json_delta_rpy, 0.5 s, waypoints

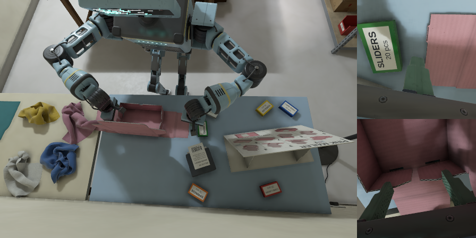R 547 -135 84, 1 -1 -100, 99 11 1, 79. L 507 270 44, 0 -3 -100, -8 -100 3, 0. Base. Camera 810 310 980, -32 -12 -94, -19 98 -6

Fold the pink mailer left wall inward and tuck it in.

{"right": {"position": {"x": -0.5, "y": -0.2, "z": -12.1}, "rotation": {"roll": 0.0, "pitch": 1.4, "yaw": 0.0}}, "left": {"position": {"x": 2.0, "y": -3.6, "z": -36.7}, "rotation": {"roll": 0.0, "pitch": 0.1, "yaw": 0.0}}, "base": {"forward": -0.2, "left": 0.1, "turn_left": 0.0}}
